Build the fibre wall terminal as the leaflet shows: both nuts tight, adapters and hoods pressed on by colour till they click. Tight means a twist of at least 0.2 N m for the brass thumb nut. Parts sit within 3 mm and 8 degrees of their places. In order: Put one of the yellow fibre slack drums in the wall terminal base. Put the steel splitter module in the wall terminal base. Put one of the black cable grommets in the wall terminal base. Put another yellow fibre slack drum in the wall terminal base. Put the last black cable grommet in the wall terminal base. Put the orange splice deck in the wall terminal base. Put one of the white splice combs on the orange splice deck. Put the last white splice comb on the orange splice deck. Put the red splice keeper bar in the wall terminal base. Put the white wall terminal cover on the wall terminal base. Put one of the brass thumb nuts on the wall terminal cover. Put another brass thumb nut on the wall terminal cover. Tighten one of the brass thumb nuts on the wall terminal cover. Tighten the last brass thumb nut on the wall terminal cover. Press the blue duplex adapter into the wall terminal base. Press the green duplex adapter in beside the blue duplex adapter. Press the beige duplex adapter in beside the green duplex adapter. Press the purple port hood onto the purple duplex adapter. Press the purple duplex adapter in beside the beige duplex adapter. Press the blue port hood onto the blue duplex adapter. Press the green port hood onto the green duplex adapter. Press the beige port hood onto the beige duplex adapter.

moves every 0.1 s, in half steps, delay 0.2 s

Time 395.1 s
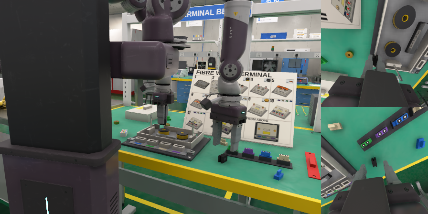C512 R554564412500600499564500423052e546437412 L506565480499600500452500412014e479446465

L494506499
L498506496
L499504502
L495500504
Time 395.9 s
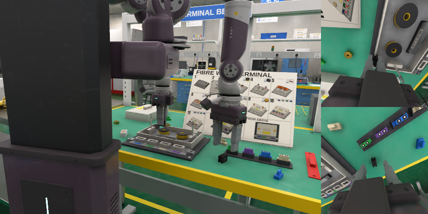C512 R554564412500600499564500423052e546437412 L506566480500600500452500412014e479446465

L498502499
L497506501
L495508501
L495508501
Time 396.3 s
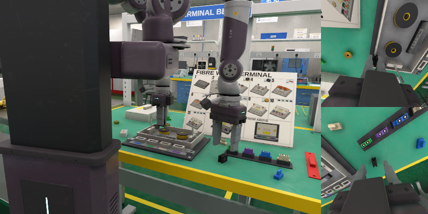C512 R554564412500600499564500423052e546437412 L506567480500600500452500412014e479447465

L494510499
L494510499
L496510500
L496510500
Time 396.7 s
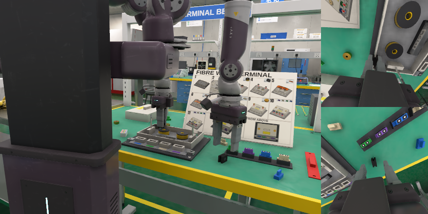C512 R554564412500600499564500423052e546437412 L506569480500600500452500412014e479449465

L495510501
L495508501
hold
hold
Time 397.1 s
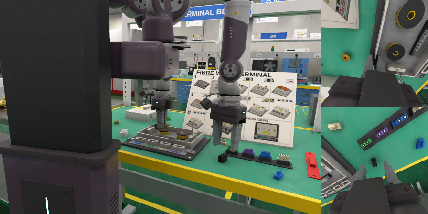C512 R554564412500600499564500423052e546437412 L506571480500600500452500412014e479451466

L497498501500500500500
hold
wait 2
L498498499
hold
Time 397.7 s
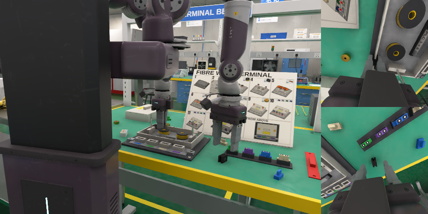C512 R554564412500600499564500423052e546437412 L506571480500600500452500412014e479451466

hold
hold
R497502498500500500481 L498498499500500500514
R493520496500498500500e519520500 L498498499500500500513
R490540497500496500500
